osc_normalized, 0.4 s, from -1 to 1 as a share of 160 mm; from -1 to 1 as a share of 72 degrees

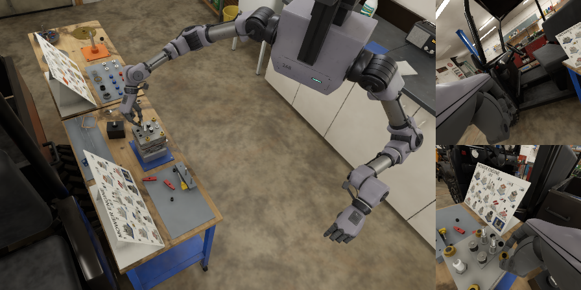R 396 -583 180, -11 39 -92, 99 -3 -13, 4, tips 15 33 125, 22 60 126, 5 44 66, -12 42 59, -27 39 54. L 436 359 270, 32 -14 -94, -94 9 -34, 0, tips 21 -44 80, 20 -47 125, 5 -44 74, -11 -40 66, -27 -37 60. Base. Camera 1035 189 1256, -55 -29 -78, -56 83 9

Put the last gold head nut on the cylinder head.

[0.002, 0.001, -0.023, 0.000, 0.000, 0.000, 1.00, 0.000, 0.000, 0.000, 0.000, 0.000, 0.000, 0.000, 0.000, 0.000, 0.000, 0.000, 0.000, 0.000, 0.000, 0.000, 0.000, 0.000, 0.000, 0.000, 0.000, 0.000, 1.00, 0.000, 0.000, 0.000, 0.000, 0.000, 0.000, 0.000, 0.000, 0.000, 0.000, 0.000, 0.000, 0.000, 0.000, 0.000, 0.000, 0.000, 0.000]
